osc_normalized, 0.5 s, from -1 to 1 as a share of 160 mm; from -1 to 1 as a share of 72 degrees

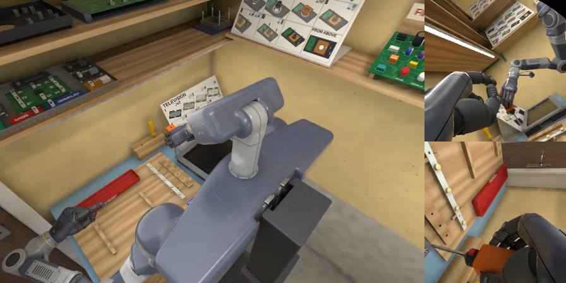R 542 -147 1011, 71 -5 -70, 0 100 -7, 36, tips 15 20 124, 21 71 125, 4 71 125, -13 70 121, -28 68 109. L 426 306 1044, 2 -84 -54, -1 54 -84, 0, tips 33 -78 95, 28 -109 122, 5 -40 64, -10 -37 59, -22 -38 55. Base. Camera -148 290 1828, 49 -50 -72, -72 -70 -1

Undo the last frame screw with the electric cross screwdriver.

[-0.114, 0.079, 0.056, 0.001, 0.001, 0.048, 0.57, -0.009, -0.002, 0.004, 0.000, 0.000, 0.000, 0.000, 0.000, 0.000, 0.000, 0.000, 0.000, 0.000, 0.000, 0.000, 0.000, 0.002, -0.002, 0.000, 0.000, 0.000, 1.00, 0.000, 0.000, 0.000, 0.000, 0.000, 0.000, 0.000, 0.000, 0.000, 0.000, 0.000, 0.000, 0.000, 0.000, 0.000, 0.000, 0.000, 0.000]
